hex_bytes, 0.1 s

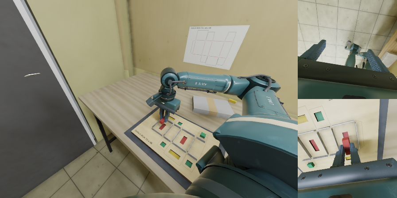R 73 350 345, 0 100 0, -75 0 66, 15. L -492 297 -23, 0 100 0, 62 0 78, 110. Base. Head -34 35. Camera 424, 0 57 82, 100 0 0

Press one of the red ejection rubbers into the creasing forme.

8197F5863800800800FFF800800800800800800000800800800800800
